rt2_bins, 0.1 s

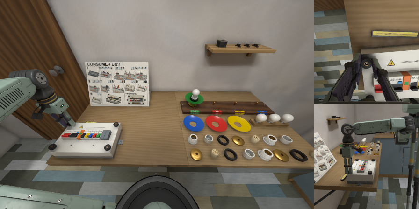R 579 457 86, 0 0 -100, -10 -100 0, 24. Base. Head 0 42. Camera 240 0 518, 74 0 -67, 0 -100 0

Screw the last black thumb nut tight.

0 128 128 127 128 128 87 255 128 128 128 128 128
